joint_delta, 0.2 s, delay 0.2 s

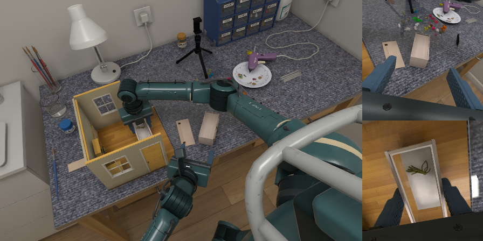R joints 71 40 -66 62 72 -92 64, 581 -336 58, 1 0 -100, -72 -70 -1, 56. L joints 72 4 -89 106 46 -34 29, 321 -251 165, 8 -90 -44, -100 -8 0, 80. Torso joints 305. Camera 198 72 810, 27 -52 -81, -93 -36 -7

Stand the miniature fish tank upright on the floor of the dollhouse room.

R496498500497498505498494
